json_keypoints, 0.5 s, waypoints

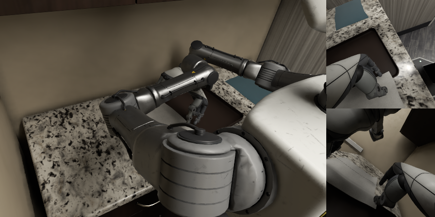R 669 -99 71, -4 51 -86, -12 85 51, 21, tips 14 25 134, 16 76 135, 7 47 80, -11 44 71. L 475 -129 73, -28 46 -84, -12 85 51, 20, tips 15 -26 134, 16 -77 135, 7 -47 80, -11 -44 71. Camera -47 414 766, 61 -45 -66, -51 -85 11
{"right": {"points": [674.3, -160.7, 174.2, 671.7, -116.5, 60.8, 666.7, -82.1, 81.6], "thumb": [14.3, 24.7, 134.1], "index": [16.3, 75.6, 135.1], "middle": [6.9, 47.1, 79.9], "ring": [-10.6, 43.8, 71.2]}, "left": {"points": [509.1, -184.2, 174.4, 472.6, -112.2, 83.4, 477.6, -146.2, 63.2], "thumb": [14.5, -25.9, 134.1], "index": [16.2, -76.6, 135.4], "middle": [6.8, -47.3, 79.8], "ring": [-10.7, -43.6, 71.2]}}

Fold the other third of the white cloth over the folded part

{"right": {"points": [678.5, -184.9, 136.2, 674.2, -135.3, 25.2, 669.5, -102.7, 47.0], "thumb": [14.0, 25.1, 134.0], "index": [16.0, 75.0, 135.1], "middle": [6.8, 47.0, 79.9], "ring": [-10.6, 43.7, 71.2]}, "left": {"points": [514.0, -208.7, 138.0, 477.7, -133.1, 49.9, 482.7, -166.2, 28.4], "thumb": [14.7, -26.3, 134.2], "index": [16.1, -75.8, 135.3], "middle": [6.7, -47.4, 79.9], "ring": [-10.7, -43.2, 70.5]}}
